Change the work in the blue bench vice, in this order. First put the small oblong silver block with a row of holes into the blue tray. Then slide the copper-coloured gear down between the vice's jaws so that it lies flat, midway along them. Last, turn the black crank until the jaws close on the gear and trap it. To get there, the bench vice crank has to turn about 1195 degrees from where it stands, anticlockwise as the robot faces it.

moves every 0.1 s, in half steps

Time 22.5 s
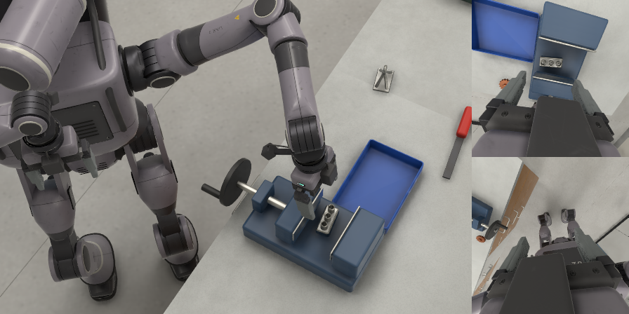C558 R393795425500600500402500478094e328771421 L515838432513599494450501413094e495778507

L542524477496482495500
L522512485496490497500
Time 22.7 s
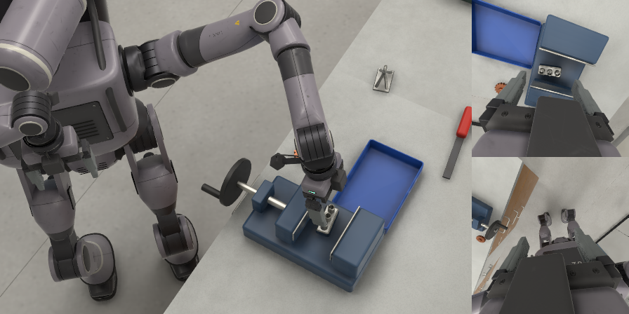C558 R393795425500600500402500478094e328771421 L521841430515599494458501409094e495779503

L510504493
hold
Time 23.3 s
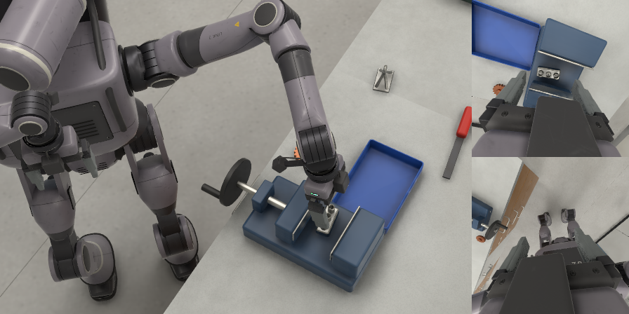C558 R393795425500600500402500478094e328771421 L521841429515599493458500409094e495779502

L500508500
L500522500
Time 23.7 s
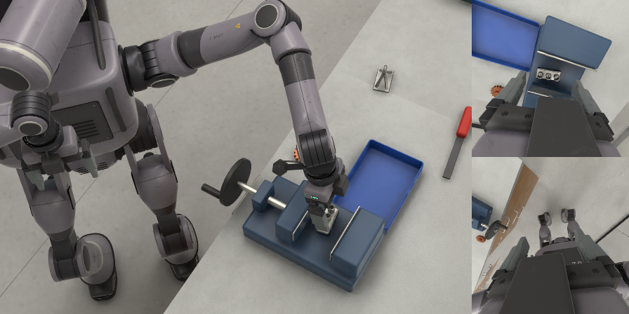C558 R393795425500600500402500478094e328771421 L521846429515599493458500409094e496780502

L503578501
L501568502
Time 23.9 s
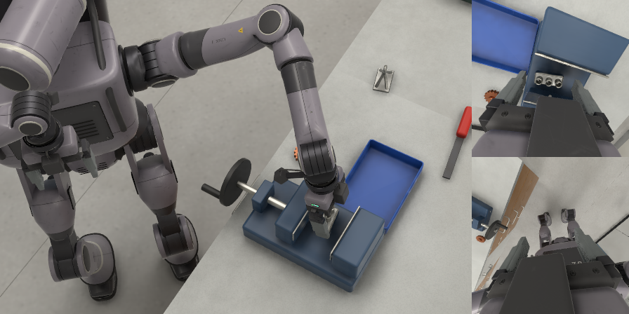C558 R393795425500600500402500478094e328771421 L522855429515599493458500409094e497783501

L500550500
L500534500
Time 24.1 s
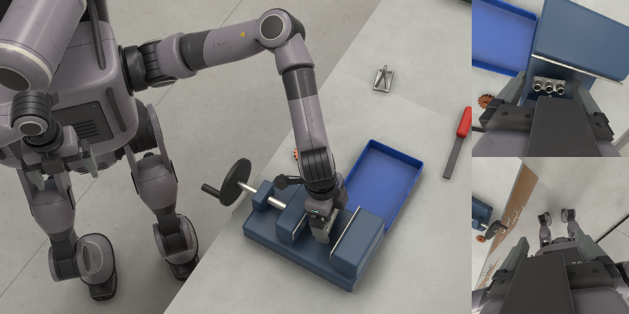C558 R393795425500600500402500478094e328771421 L522861429515599493458500409094e498785500

L500520500
hold
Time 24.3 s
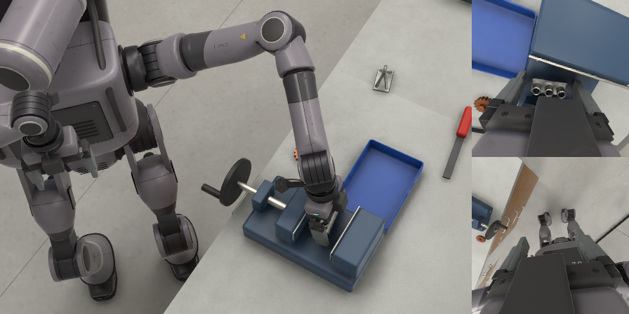C558 R393795425500600500402500478094e328771421 L522863429515599493458500409094e498785499

L500502500
L500500500498500501460
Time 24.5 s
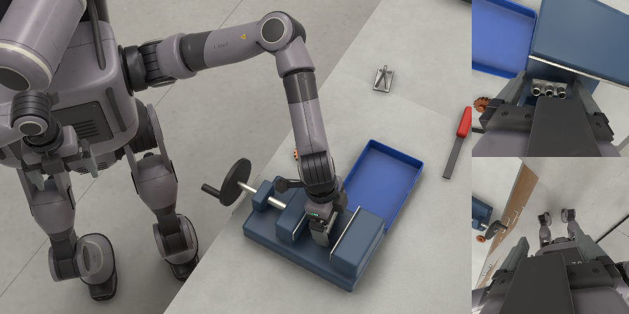C558 R393795425500600500402500478094e328771421 L522863429515599493458500409094e498785499

L500500500500500500460
L500500500500502500460
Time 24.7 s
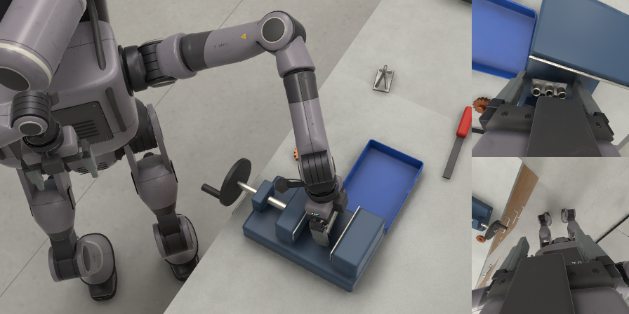C558 R393795425500600500402500478094e328771421 L522863429515599493458500409094e498786500

hold
L500500500500500500460
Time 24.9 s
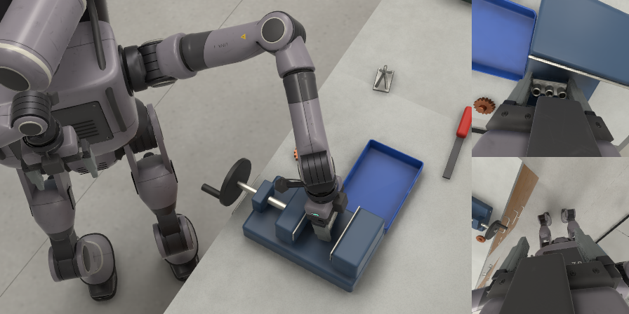C558 R393795425500600500402500478094e328771421 L522863429515599493458500409069e498785500

L500498500500500500490
L500498500500500500490
L499492498500500500490
L499480498
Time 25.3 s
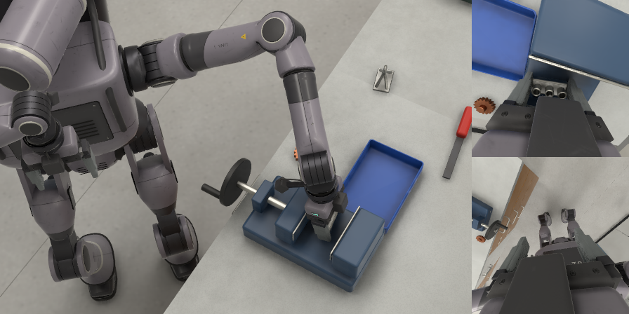C558 R393795425499600500402500478094e328771421 L522863429515599493458500409069e498785500

L499464498
L499450498
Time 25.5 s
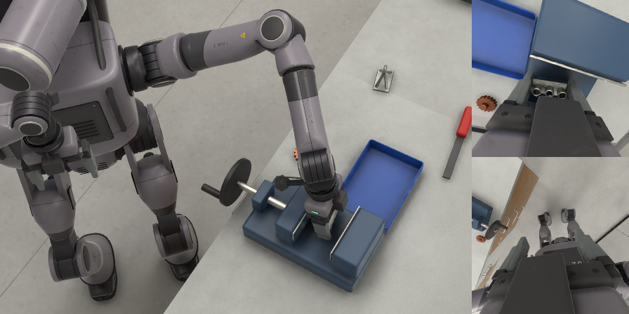C558 R393795425499600500402500478094e328771421 L522860429515599493458500409069e498784500

L498432496
L496416497
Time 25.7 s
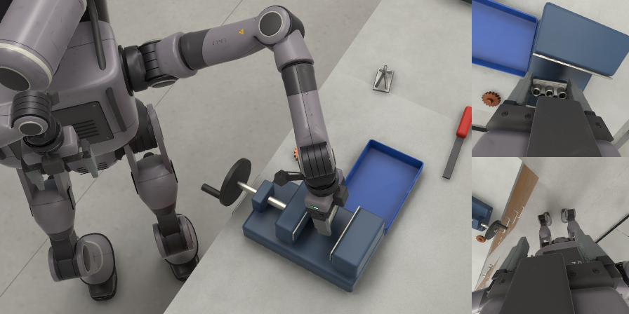C558 R393795425499600500402499478094e328771421 L521853429515599493458500409069e497782501

L496424500
L496446502
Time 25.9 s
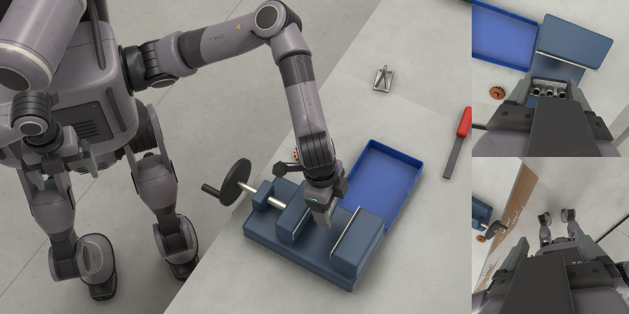C558 R393795425500600500402500478094e328771421 L521844429515599493458500409069e496779502

L498472501
hold
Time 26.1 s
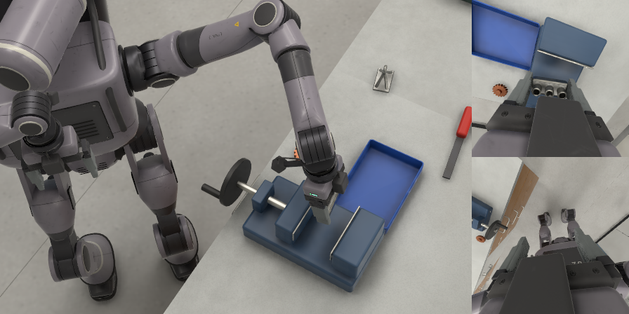C558 R393795425499600500402500478094e328771421 L521841429515599493458500409069e495778502

hold
L503500501
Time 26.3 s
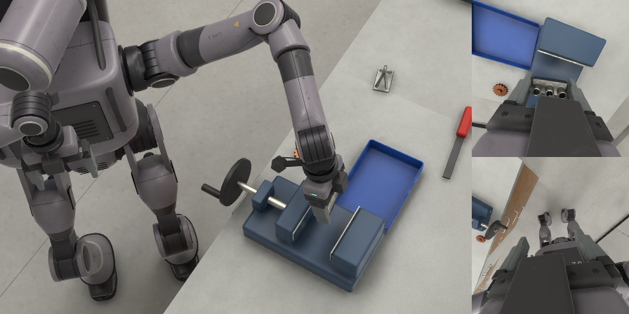C558 R393795425500600500402500478094e328771421 L521841429515599493458500409069e495778502

L511506508
L523516520
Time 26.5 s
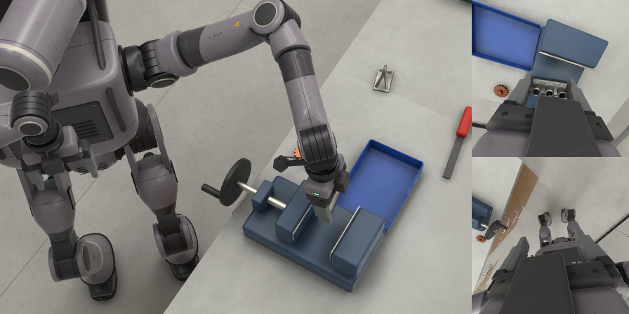C558 R393795425500600500402500478094e328771421 L522842430515599493458500409069e495779503

L542530537
L558540552
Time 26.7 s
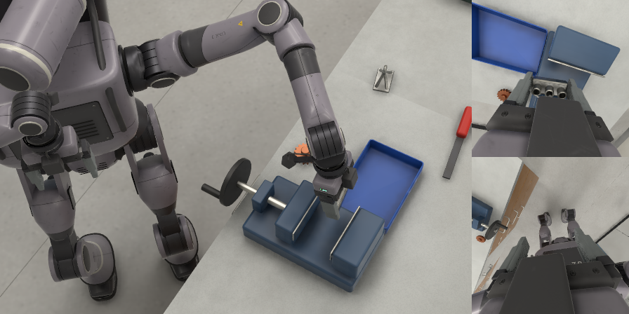C558 R393795425500600500402500478094e328771421 L528846434515599493458500409069e497782505

L566546559
L569548560
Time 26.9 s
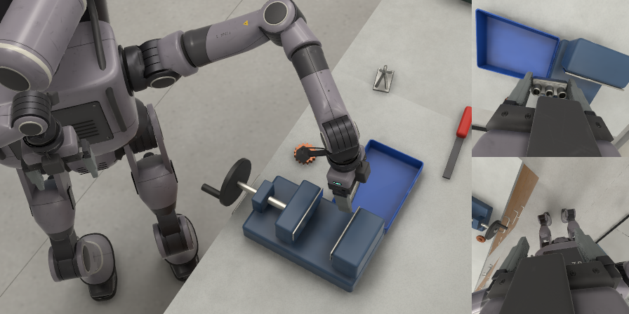C558 R393795425500600500402500478094e328771421 L535851441515599493457500409069e499787510

L568548563
L568550563
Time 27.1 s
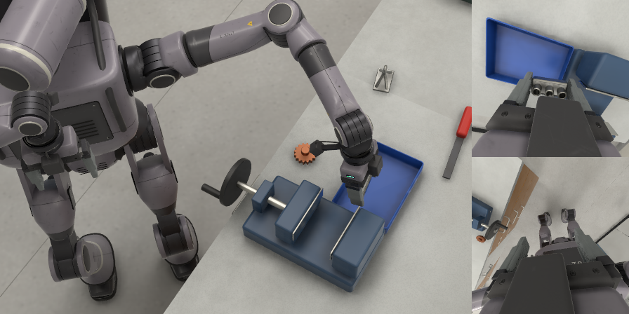C558 R393795425500600500402500478094e328771421 L540855445515599493457500410069e501793514

L563560556
L555566545
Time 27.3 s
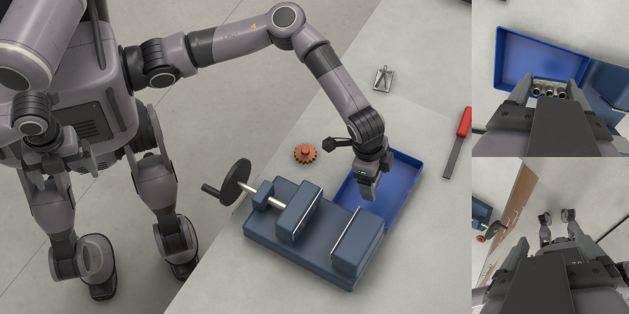C558 R393795425500600500402500478094e328771421 L549863453515599493457500409069e502798517

L536564529
L518556514e504538503
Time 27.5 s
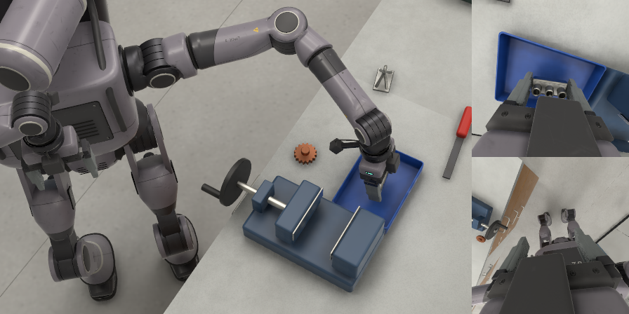C558 R393795425500600500402500478094e328771421 L552870455515599493458500409069e502802517

L506540504e503528501
L503526501
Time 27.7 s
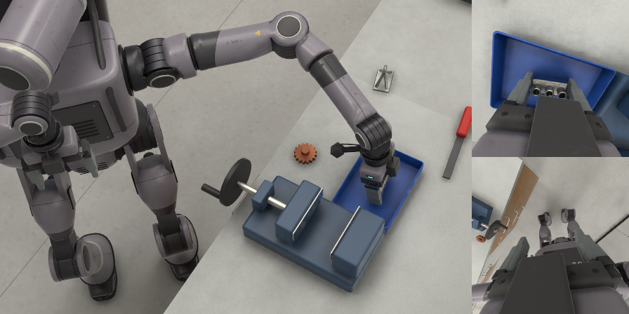C558 R393795425500600500402500478094e328771421 L553874456515599493458500409069e503806517

hold
L500502500
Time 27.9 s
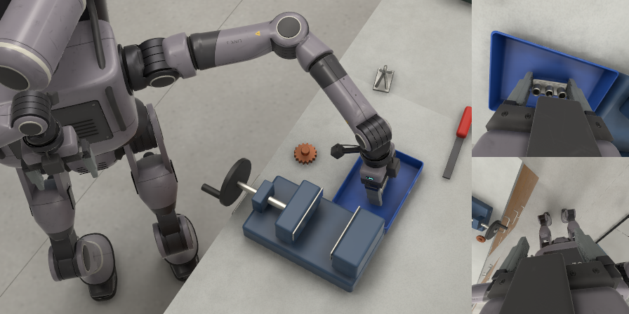C558 R393795425500600500402500478094e328771421 L553875456515599493458500409069e503806517

hold
hold
L500502500500500500515
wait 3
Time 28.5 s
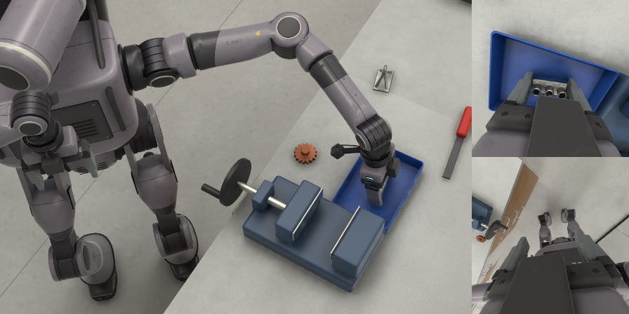C558 R393795425500600500402500478094e328771421 L553875456515599493458500409069e503806517

hold
hold
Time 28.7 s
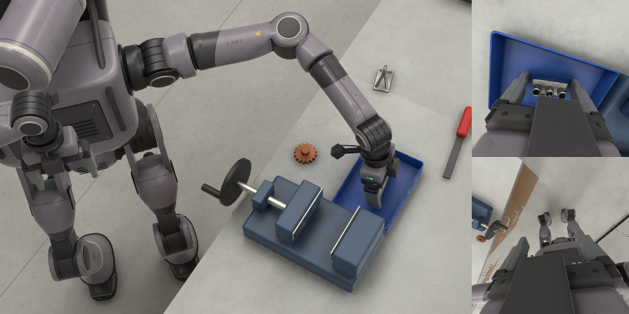C558 R393795425500600500402500478094e328771421 L553875456515599493458500409084e503806517

L497492499e497496504
L497480499e495482504
